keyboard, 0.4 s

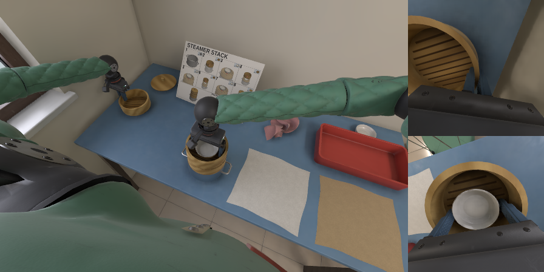R 15 606 360, 0 100 0, -90 0 43, 99. L -449 718 752, 0 100 0, -90 0 43, 8. Base. Head 25 55. Camera 753, 0 82 57, 100 0 0

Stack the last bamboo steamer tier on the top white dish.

R> r34 s1 L> d2 r52 w2 x3
